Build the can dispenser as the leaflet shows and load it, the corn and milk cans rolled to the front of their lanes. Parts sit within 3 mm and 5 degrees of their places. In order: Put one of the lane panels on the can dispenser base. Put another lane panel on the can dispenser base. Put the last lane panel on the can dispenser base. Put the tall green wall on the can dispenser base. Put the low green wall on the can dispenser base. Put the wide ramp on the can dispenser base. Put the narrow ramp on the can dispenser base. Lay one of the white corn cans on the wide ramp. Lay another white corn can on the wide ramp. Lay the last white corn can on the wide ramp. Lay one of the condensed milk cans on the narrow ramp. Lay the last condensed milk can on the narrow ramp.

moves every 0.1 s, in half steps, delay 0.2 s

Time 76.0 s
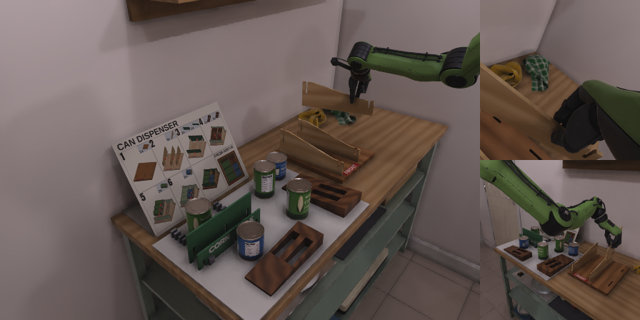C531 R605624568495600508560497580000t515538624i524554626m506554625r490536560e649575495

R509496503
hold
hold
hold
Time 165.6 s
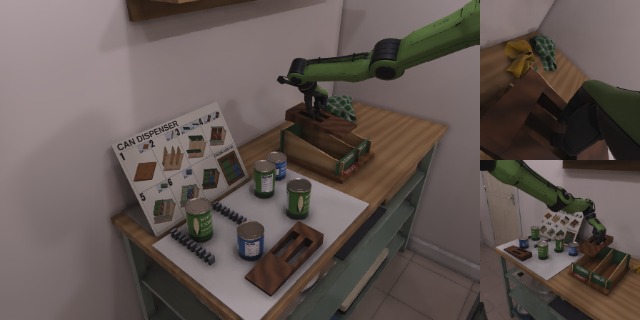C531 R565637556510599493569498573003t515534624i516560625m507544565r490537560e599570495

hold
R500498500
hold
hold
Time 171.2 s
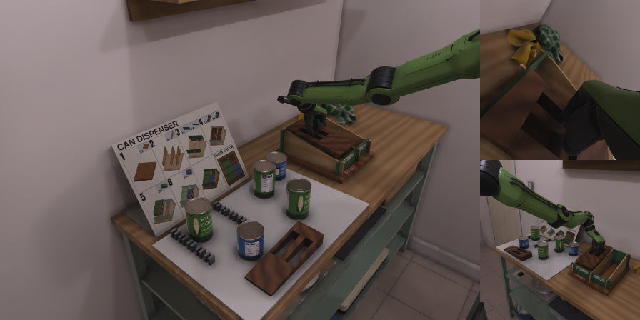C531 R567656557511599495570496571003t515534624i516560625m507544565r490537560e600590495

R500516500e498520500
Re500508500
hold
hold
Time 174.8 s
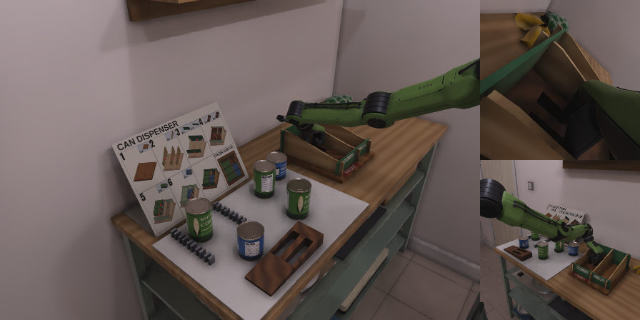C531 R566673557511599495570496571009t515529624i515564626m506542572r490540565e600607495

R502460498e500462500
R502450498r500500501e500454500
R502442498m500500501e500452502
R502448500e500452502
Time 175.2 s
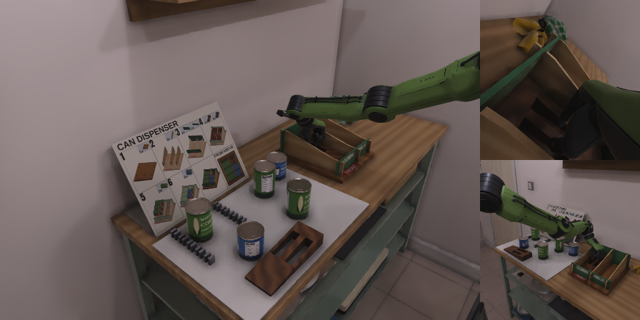C531 R566666557511599495570496571009t515529624i515564626m506543573r490540565e600603496

R502454500e498454500
R502454498e498454500
R502452498e498454500
R502452498e498454500
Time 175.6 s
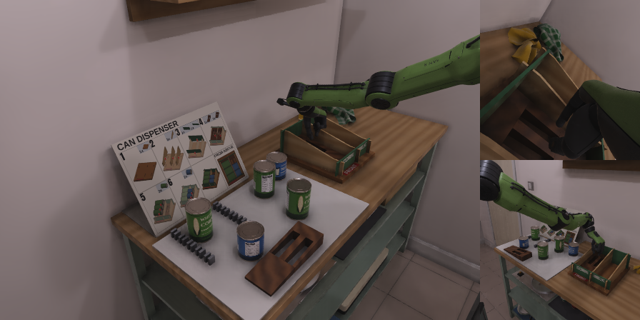C531 R566654557511599495570496571009t515529624i515564626m506543574r490540566e600590496

R502454500e498454500
R502458500e498454498
R502468498e497458496
R500484498
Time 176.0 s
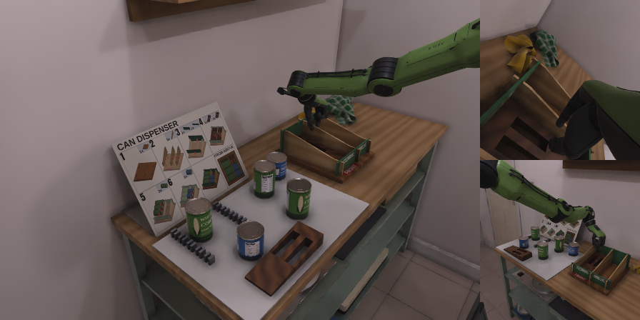C531 R566645557511599495570496571009t515529624i515564626m506543574r490540566e600582496

hold
hold
hold
hold
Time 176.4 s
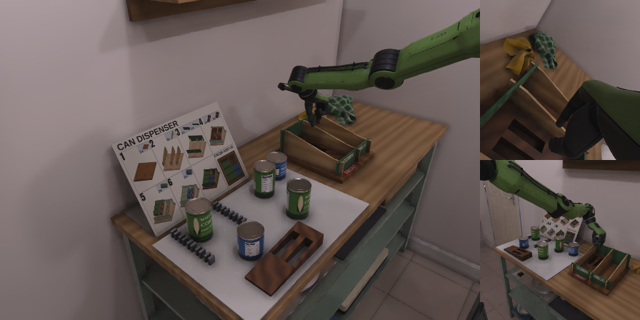C531 R566643557511599495570496571009t515529624i515564626m506543574r490540566e600577495

hold
B500500503
B500500511
B500500523
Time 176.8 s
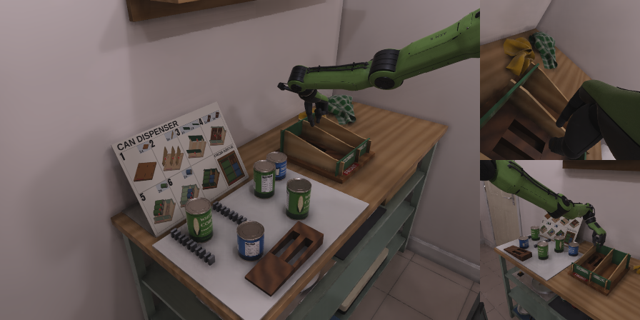C531 R566642557511599495570496571009t515529624i515564626m506543574r490540566e600577495

B500500535
R497498496 B500500546
R497498494 B500500555
B500500563
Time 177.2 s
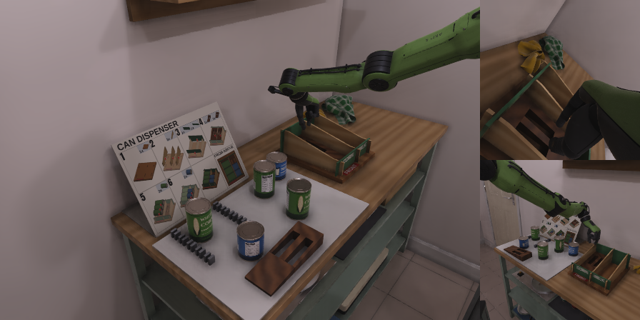C531 R551642547511599496563496578009t515529624i515564626m506543574r490540566e590577489

B500500569
B500500574
B500500577
R500498498 B500500579
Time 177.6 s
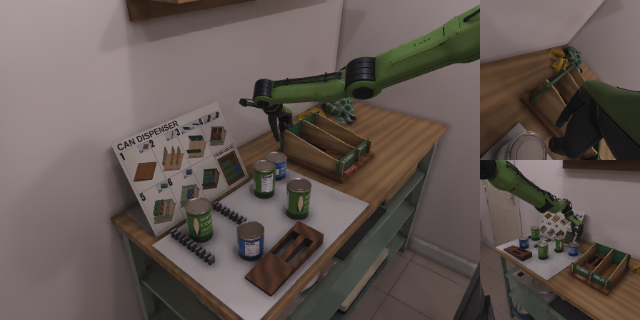C531 R523642522512599498546496589009t515529624i515564626m506543574r490540566e573577473

B500500579
B500500578
B500500575
B500500570
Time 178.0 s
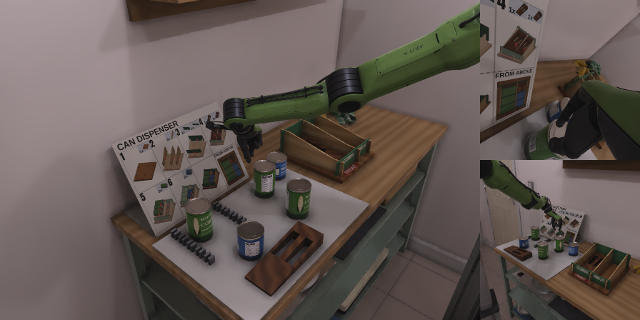C531 R497642486512599501524496597009t515529624i515564626m506543574r490540566e558577450

B500500562
B500500554
R500500502 B500500545
B500500535
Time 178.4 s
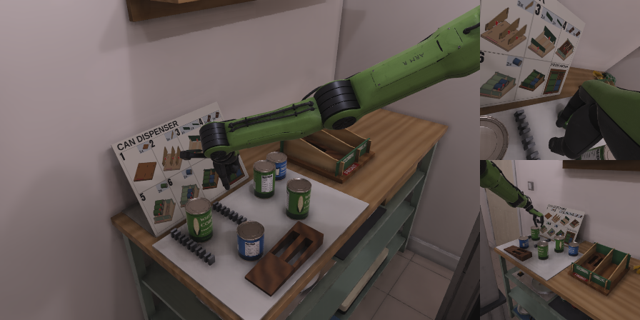C531 R485642456511599503507496600009t515529624i515564626m506543574r490540566e551577434

R501500504 B500500523
B500500512
R501500504
hold
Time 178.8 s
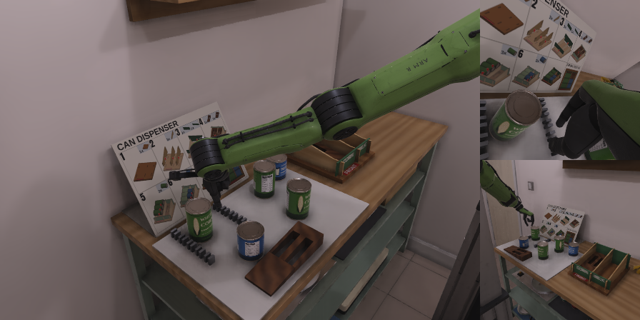C531 R480642439511599504497496600009t515529624i515564626m506543574r490540566e547577421

hold
hold
R504500497500498500500
R517508491505490495500t500498500i500502499
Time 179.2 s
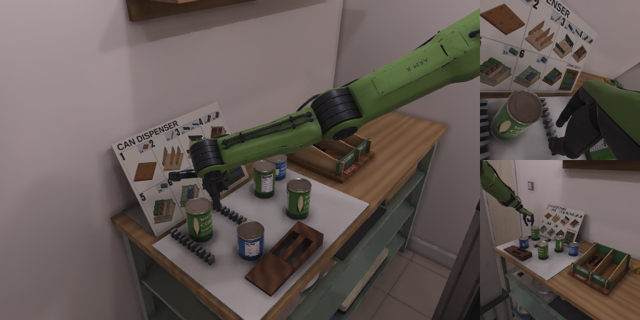C531 R480642440511599504497496600009t515529624i515564626m506543574r490540566e547577421

R533518482508480488500
R554526472509470484500
R569528467511464482500
R583526465509460482500
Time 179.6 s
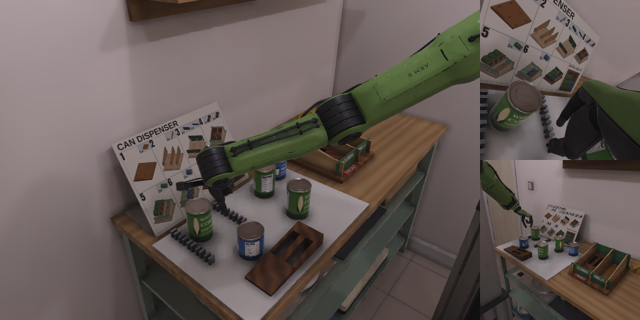C531 R486646436517598511483492598012t514528624i515565625m506544574r490540566e553584425

R589520466507462484500
R596520467503462485500
R596524471501462484500
R595536475497460484500
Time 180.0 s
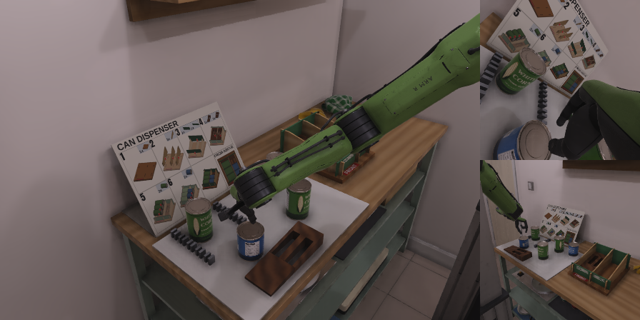C531 R505650429523595523455490589012t514527624i515566625m506543574r490540566e567594436

R594548479491462485500
R576550482490468488500
R552542485490476492500
R525526490493488495500
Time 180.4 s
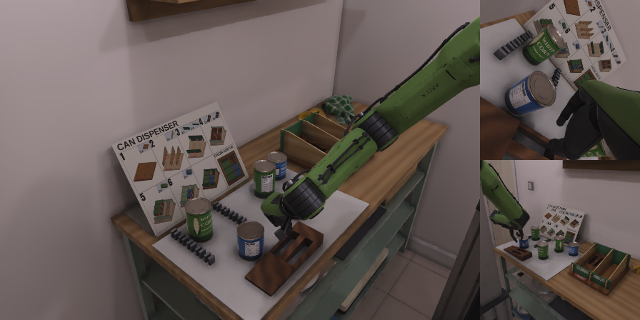C531 R522658426526593526433498575012t514527624i515566625m506543574r490540566e579598444

hold
hold
hold
R501506506
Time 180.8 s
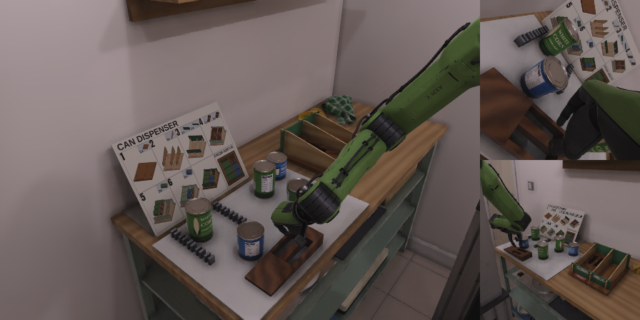C531 R527662424526593524428503569012t514527624i515566625m506543574r490540566e584600447

R502510512
hold
hold
R500500500500500500500
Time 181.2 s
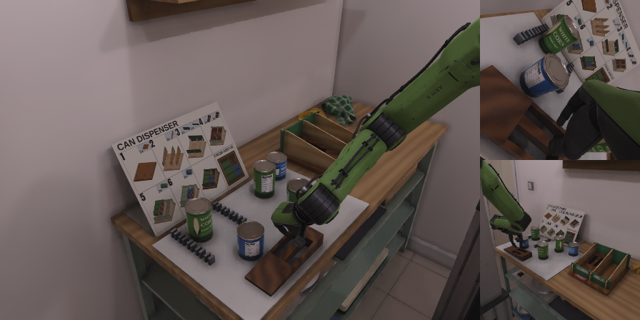C531 R527664425527593524428502569012t514527624i515566625m506543574r490540566e585600447

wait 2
R500510500e500510500
R500526500e500526500
R500542500e500540500
R500548498e500546500
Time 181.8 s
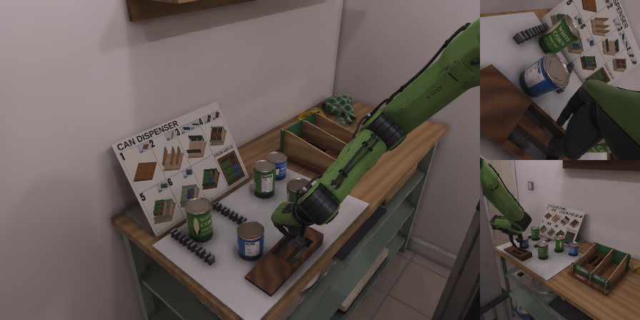C531 R527665426526593524428502569012t514527624i515566625m506543574r490540566e585602448

R500546498e500546500
R500538500e498542502
R500522500e500526502
hold
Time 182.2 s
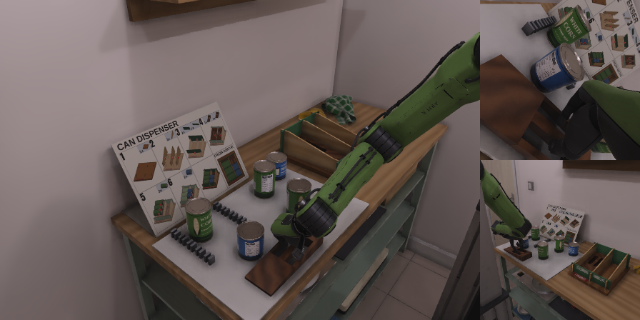C531 R527674426527593524428503569012t514527624i515566625m506543574r490540566e585610447

hold
hold
hold
Rt501505500i500497501
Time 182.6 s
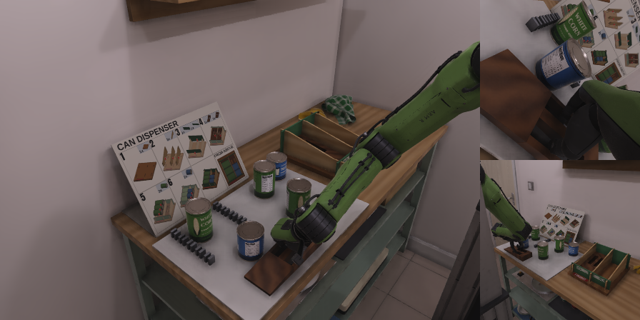C531 R527677426526593524428502569012t514527624i515565625m506543574r490540566e585613448

Ri501492501
Rt500505500i500496500
Rt500504500
Rt501509497i502488496r500500499
Rt503524490i505473489m500500497r500500497
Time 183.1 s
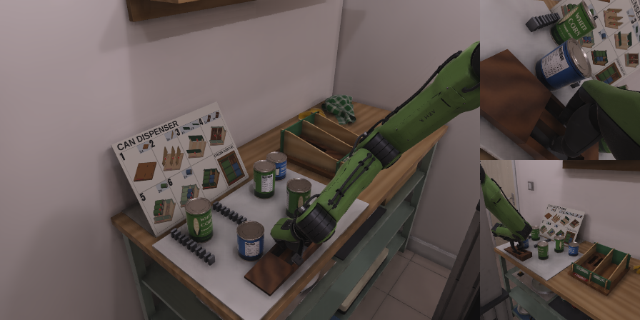C531 R527677426526593524428502569007t515531625i515562626m506543574r490540566e585613448

Rt505537481i508461479
Rt505540478i508460476m500500497r500500497
Ri508461477m500500497r500500497
Rm500500497
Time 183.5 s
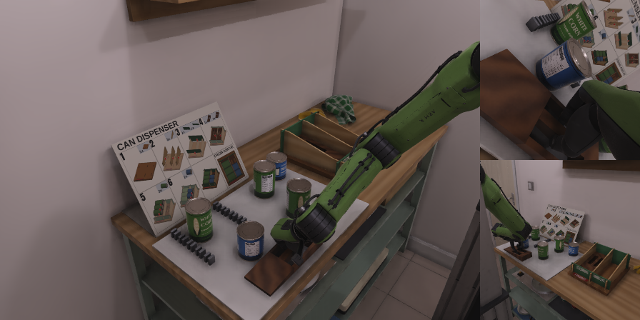C531 R527677426526593524428502569004t515533624i516559625m507544572r490540564e585613448

Rt505539479m500500497r500500497
Rt505538480m500500497r500501497
Rt505537480i508461477m500500497
Rt504536482i507463479m500500497r500501498
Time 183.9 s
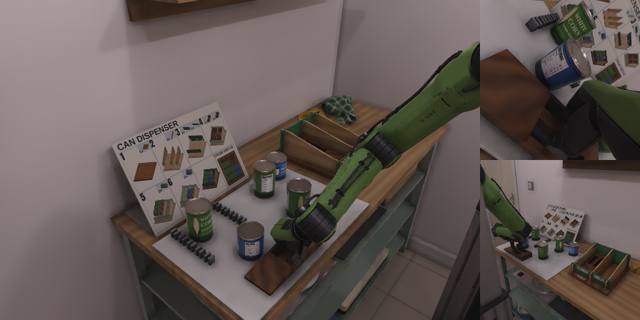C531 R527677426526593525428502569003t515534624i516560625m507544568r490540560e585613448

Rt504534483i507464480m500500497r500499499
Rr500497500
hold
Rt504535483
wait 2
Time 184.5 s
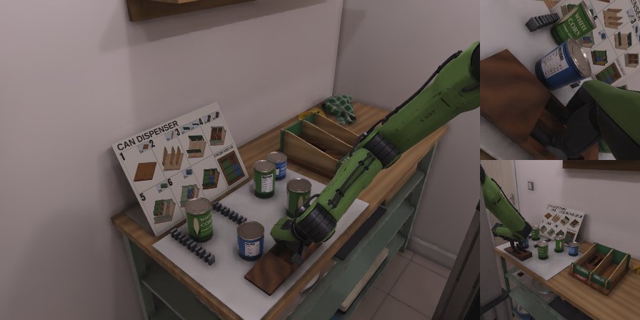C531 R527677426526593525428502569003t515533624i516559625m507544564r490538558e585613448

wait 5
R502490498e500492500
R502476498e500476500
R500460500e500462500
R500446500e498454502
R500440500e497452505
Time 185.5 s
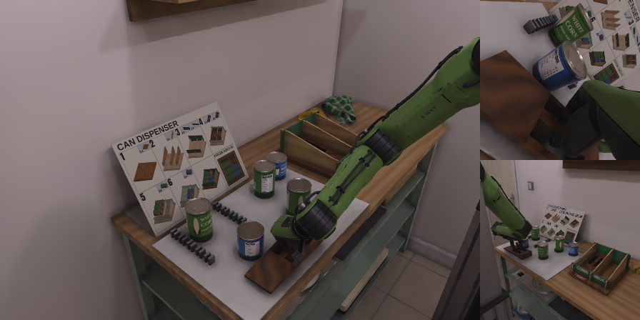C531 R527674426526593524428502569003t515533624i516559625m507544564r490538558e585611448

R500448500e498454502
R500452500e500456500
R500452500e500456500
R500452500e500456500
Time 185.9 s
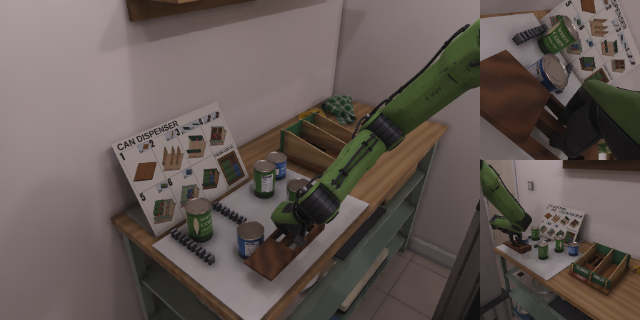C531 R527662426526593525428502569003t515533624i516559625m507544564r490538558e585600448

R500460500e502456500
R500476500e502468498
hold
hold
